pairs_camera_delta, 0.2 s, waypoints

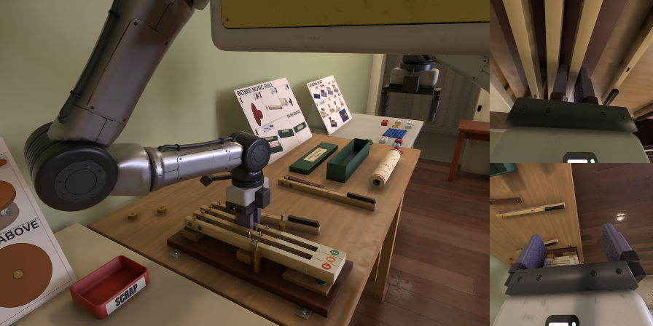R 400 -124 788, 1 93 37, 84 19 -51, 94. L 8 136 723, 2 93 37, 55 -32 77, 17. Camera 455, -1 -93 -37

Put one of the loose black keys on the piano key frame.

L: position x=+0 y=-12 z=-5 grip=+10
